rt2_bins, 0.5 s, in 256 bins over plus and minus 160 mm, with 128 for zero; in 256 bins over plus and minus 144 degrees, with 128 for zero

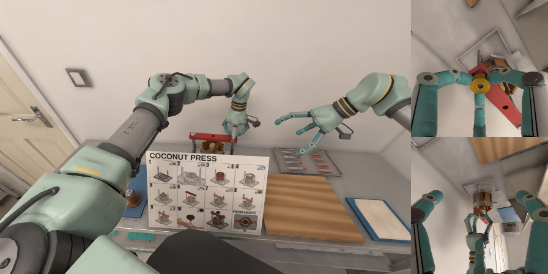R 630 -64 284, 0 56 -83, -86 42 28, 130, tips 0 -73 147, 63 36 147, -63 36 147. L 639 152 191, 0 0 -100, -98 -21 0, 25, tips 0 22 132, 17 -11 131, -17 -9 132. Base. Head 26 40. Camera 106 37 641, 68 33 -65, 44 -90 0

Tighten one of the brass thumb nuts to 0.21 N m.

0 128 128 128 128 128 128 23 128 128 128 128 128 128 128 128 128 128 127 128 128 128 139 205 128 135 131 136 122 133 119 124 133 128 128 128 128 128
